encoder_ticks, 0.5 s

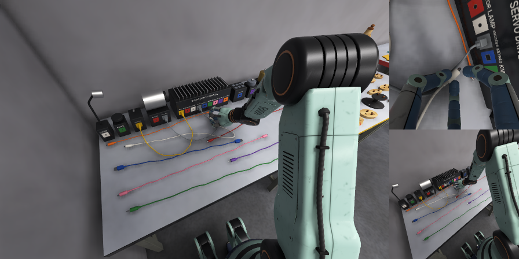R joints 24 25 115 -72 -35 102, 557 -122 31, 72 24 -66, 58 -72 38, 18, tips 0 -13 147, 21 12 147, -11 7 146. Torso joints 165. Base. Camera 53 181 593, 62 -24 -75, -37 -93 0
2321,2332,3352,1224,1644,3206,18,0,-13,147,21,12,147,-11,7,146,165,0,0,2048

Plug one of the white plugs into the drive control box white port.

2330,2317,3386,1260,1642,3175,3,0,-10,146,22,12,147,-9,3,144,165,0,0,2048
